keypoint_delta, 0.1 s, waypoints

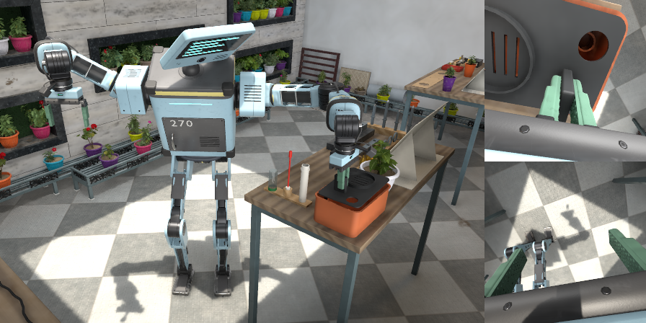R -591 501 1299, 0 100 0, -100 0 2, 110. L 346 657 1170, 7 100 0, -67 5 -74, 14. Base. Camera 807, 1 44 90, 100 -1 0

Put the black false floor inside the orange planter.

R500500500 L500499500509500511491501490 B500500500
